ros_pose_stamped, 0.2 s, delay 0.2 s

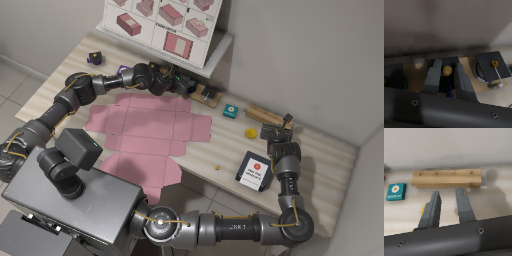R 636 -484 917, 76 10 -64, 13 -99 0, 24. L 750 -74 853, 72 -36 -60, -44 -90 0, 22. Camera -146 -412 2138, 46 16 -87, 38 -93 3
right_pose: {position: {x: 0.6356, y: -0.4837, z: 0.9170}, orientation: {x: -0.905, y: -0.061, z: -0.421, w: 0.029}}
right_gripper: {position: 0.0245}
left_pose: {position: {x: 0.7501, y: -0.0737, z: 0.8531}, orientation: {x: 0.871, y: -0.203, z: 0.436, w: 0.104}}
left_gripper: {position: 0.0220}

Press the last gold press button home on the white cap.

right_pose: {position: {x: 0.6358, y: -0.4835, z: 0.9170}, orientation: {x: -0.905, y: -0.061, z: -0.421, w: 0.029}}
left_pose: {position: {x: 0.7507, y: -0.0734, z: 0.8542}, orientation: {x: 0.871, y: -0.203, z: 0.435, w: 0.104}}
left_gripper: {position: 0.0271}
